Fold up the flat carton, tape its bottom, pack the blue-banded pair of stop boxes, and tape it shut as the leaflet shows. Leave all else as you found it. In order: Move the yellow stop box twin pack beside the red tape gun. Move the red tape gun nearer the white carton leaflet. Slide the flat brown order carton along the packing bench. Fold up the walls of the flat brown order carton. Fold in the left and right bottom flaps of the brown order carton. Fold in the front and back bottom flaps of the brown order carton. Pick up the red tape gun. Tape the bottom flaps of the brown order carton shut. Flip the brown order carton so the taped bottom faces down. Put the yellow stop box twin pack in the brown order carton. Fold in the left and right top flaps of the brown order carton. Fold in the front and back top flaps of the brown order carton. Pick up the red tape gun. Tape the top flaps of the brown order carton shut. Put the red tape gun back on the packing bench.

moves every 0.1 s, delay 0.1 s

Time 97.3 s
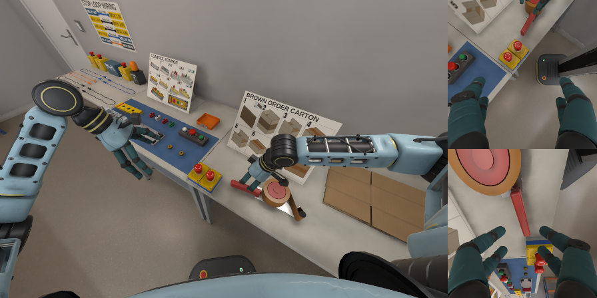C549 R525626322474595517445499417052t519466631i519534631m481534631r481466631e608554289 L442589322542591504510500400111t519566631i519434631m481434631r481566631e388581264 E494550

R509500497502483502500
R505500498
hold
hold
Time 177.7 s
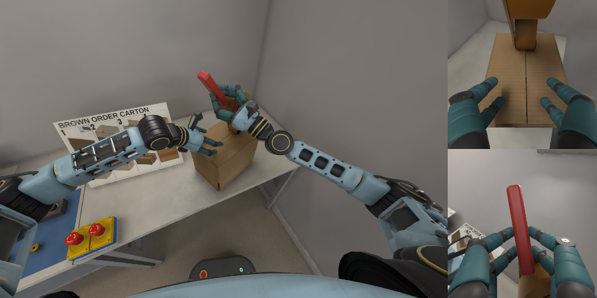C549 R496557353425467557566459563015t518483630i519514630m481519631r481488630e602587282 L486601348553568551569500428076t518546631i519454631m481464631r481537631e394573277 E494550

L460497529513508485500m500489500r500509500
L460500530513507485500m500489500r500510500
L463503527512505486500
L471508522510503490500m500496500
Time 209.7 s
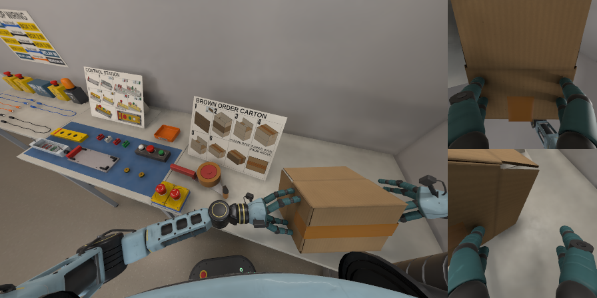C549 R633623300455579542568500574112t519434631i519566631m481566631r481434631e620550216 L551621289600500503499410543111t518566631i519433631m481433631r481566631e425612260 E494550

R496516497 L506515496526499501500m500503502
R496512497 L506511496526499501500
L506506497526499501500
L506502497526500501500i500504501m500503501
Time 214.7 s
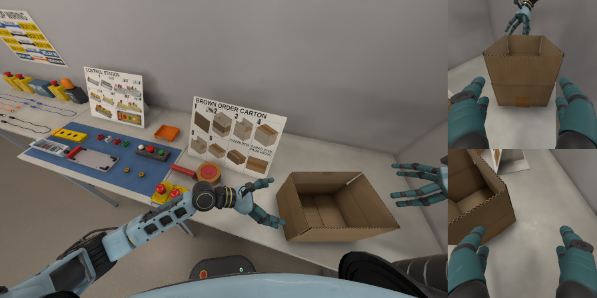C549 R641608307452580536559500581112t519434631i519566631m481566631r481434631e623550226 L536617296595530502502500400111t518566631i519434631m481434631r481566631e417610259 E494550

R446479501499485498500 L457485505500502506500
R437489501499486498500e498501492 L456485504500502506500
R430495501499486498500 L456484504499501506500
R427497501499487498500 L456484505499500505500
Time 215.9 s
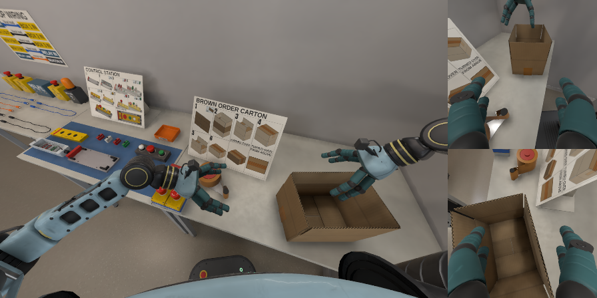C549 R581599310451586511522500598112t519434631i519566631m481566631r481434631e624547229 L495602302588548504504500400111t518566631i519434631m481434631r481566631e387589254 E494550

R426499500500493498500 L457485504499492505500
R426499501500494498500 L457485504499491505500
R426499500500495498500 L457485503499490505500
R425499501500496498500 L458484503499489506500
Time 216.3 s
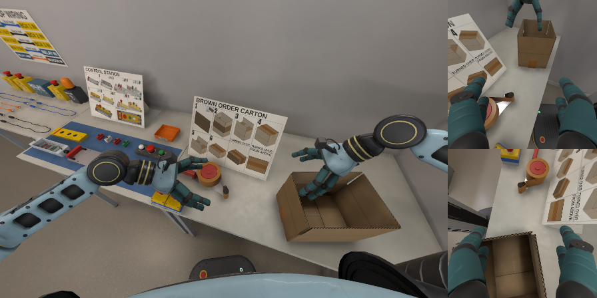C549 R558599310453588507514500599112t519434631i519566631m481566631r481434631e626549243 L482597304584553511513500401111t518566631i519434631m481434631r481566631e379579247 E494550

R425499500500496498500 L458484504499488506500
R425499500500497498500e475508578 L459484503498488506500
R425499500500498498500e466506578 L460485503498487505500
R426499501500499498500e458503576 L461485503498486505500
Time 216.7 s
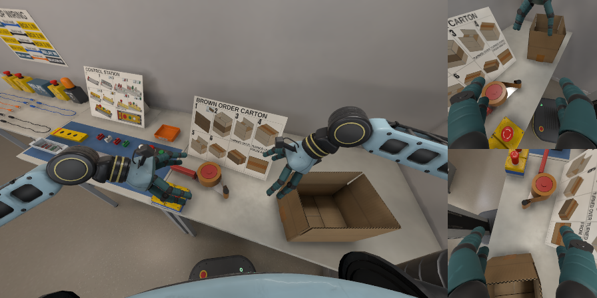C549 R534599311455589504510500600112t519434631i519566631m481566631r481434631e622552266 L468592305578559520525500403111t518566631i519434631m481434631r481566631e373564238 E494550

R426499500500500498500 L462486503498485505500
R426499500501501498500 L463486503498485505500
R426499500501502498500 L464486503498485504500
R426499500501502498500 L465486502498485504500
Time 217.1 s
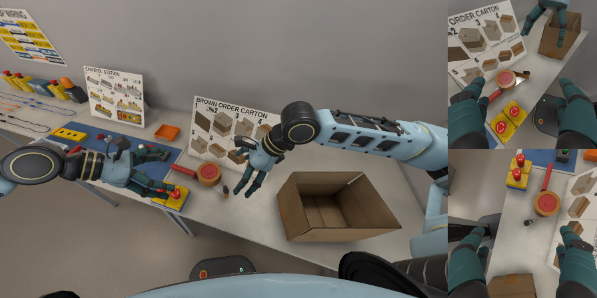C549 R511598312458591503509501600112t519434631i519566631m481566631r481434631e608552290 L456587307571564531541499409111t518566631i519434631m481434631r481566631e372544228 E494550

R426499500500503498500 L466487502498485504500
R426499500500503498500 L468487502498485504500
R426499500500504498500e424494529 L469488502498485503500
R427499500501505498500e423492522 L470488502498485503500
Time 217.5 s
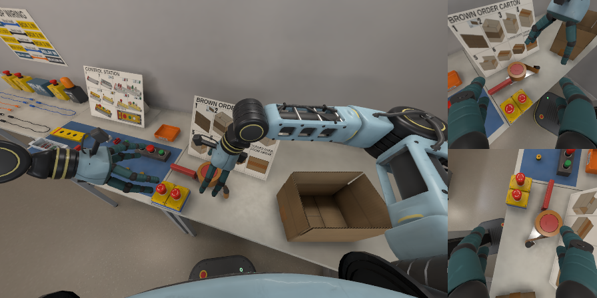C549 R488598313461592504512501599112t519434631i519566631m481566631r481434631e586552306 L445583308562568540555499417111t518566631i519434631m481434631r481566631e376531220 E494550

R427499499501506498500e422493514 L470488502497485503500
R428500499501506498500e424494505 L471488502497485503500
R432504500501507498500 L471488502497485503500
R438510500500507498500 L472489502497485503500
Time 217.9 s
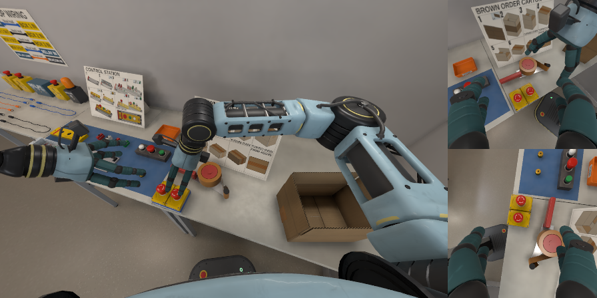C549 R465598314465593506518501598112t519434631i519566631m481566631r481434631e561551311 L435580310552571548568499427111t518566631i519434631m481434631r481566631e380524213 E494550

R450522500500507498500 L473489502497485503500
R462534499501507498500 L473489502497484503500
R478549499501507498500 L473488502497484503500
R489556499501507499500e481522493 L475489502497485503500
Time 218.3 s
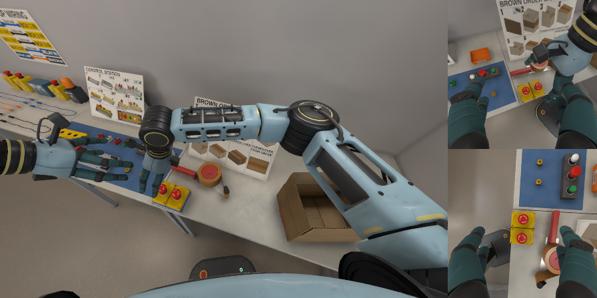C549 R447604314469595507525501597112t519434631i519566631m481566631r481434631e542553310 L425578311541574553580499440111t518566631i519434631m481434631r481566631e384518209 E494550

R497545499 L483491502498490502500
R500527499501503500500 L491495501
hold
R501503499500501500500
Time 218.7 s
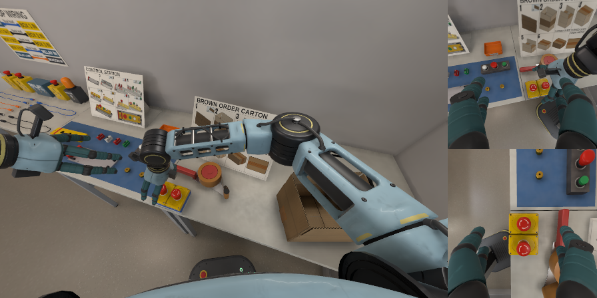C549 R444619314470595509531500595112t519434631i519566631m481566631r481434631e537558308 L418574312532576556587499450111t518566631i519434631m481434631r481566631e387514208 E494550

hold
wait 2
R502500499
R503500499 L503499499
L504499499
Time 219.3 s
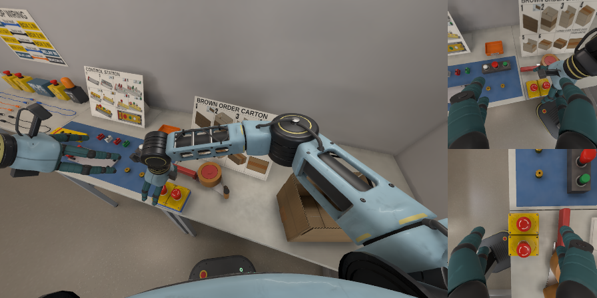C549 R444620314470595510532500595112t519434631i519566631m481566631r481434631e537558308 L418574312532576556587499451111t518566631i519434631m481434631r481566631e388514208 E494550

R503499499
hold
hold
hold
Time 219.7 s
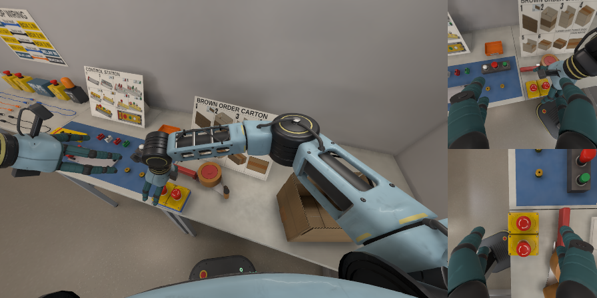C549 R445620314470595510532500595112t519434631i519566631m481566631r481434631e537558308 L418574312532576556587499451111t518566631i519434631m481434631r481566631e388514208 E494550

R503519500
R504538502
R505554502
R504558501e494526493
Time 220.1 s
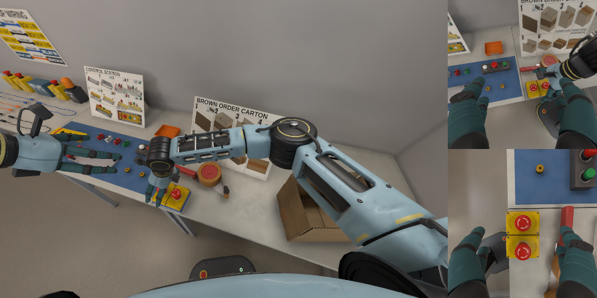C549 R445627315471595510532500595112t519434631i519566631m481566631r481434631e537561308 L418574312532576556587499451111t518566631i519434631m481434631r481566631e388514208 E494550

R503551499e493522493
R502541499501500500500e493518493
R501532498
R501526499
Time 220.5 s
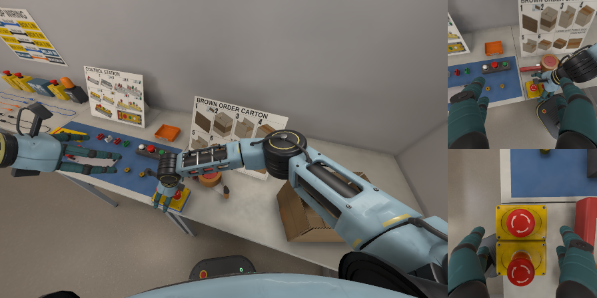C549 R446642315471595510532500595112t519434631i519566631m481566631r481434631e536568305 L418574312532576556587499451111t518566631i519434631m481434631r481566631e388514208 E494550

R501518499
hold
hold
Rt500506500i500494500m500493500r500506500
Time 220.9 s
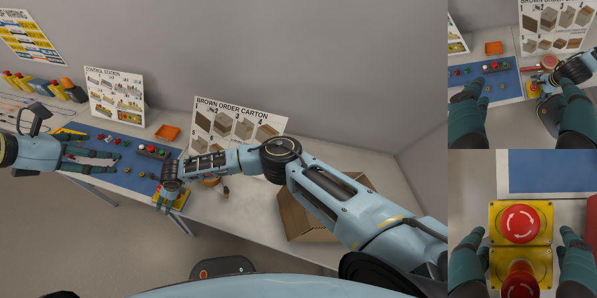C549 R446648315471595510532500595112t519434631i519566631m481566631r481434631e535572304 L418574312532576556587499451111t518566631i519434631m481434631r481566631e388514208 E494550

Rt500513500i500488500m500487500r500512500
Rt500513500i500488500m500488500r500512500
Rt500512500i500489500m500488500r500511500
Rt500505500i500490500m500490500r500503500
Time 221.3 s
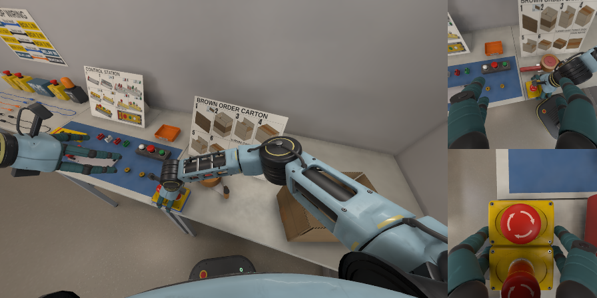C549 R446648315471595510532500595093t519446631i519555631m481555631r481445631e535572304 L418574312532576556587499451111t518566631i519434631m481434631r481566631e388514208 E494550

Rt500499500i500496500m500501500r500497500
Rt500515501i500481501m500480501r500521501
Rt500531499i500460497m500459496r500545496
R501498499t500542494i500443487m500442486r500561485
R501493499i500442486m500441485r500558485
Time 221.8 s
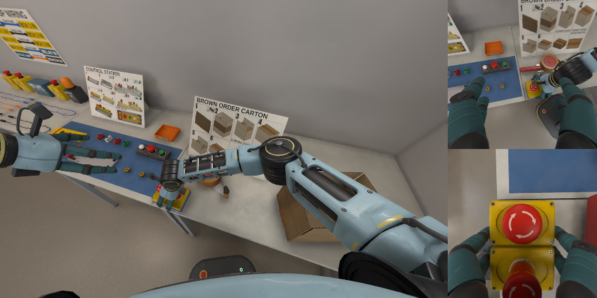C549 R446648315471595510532500595086t519450631i519551631m481551631r481449632e535572304 L418574312532576556587499451111t518566631i519434631m481434631r481566631e388514208 E494550

R502487499
R502477499t500538494i500443487m500443486r500555486
R502469499t500537495i500445488m500444487r500554488
R501458499t500536495i500446489m500445488r500552488
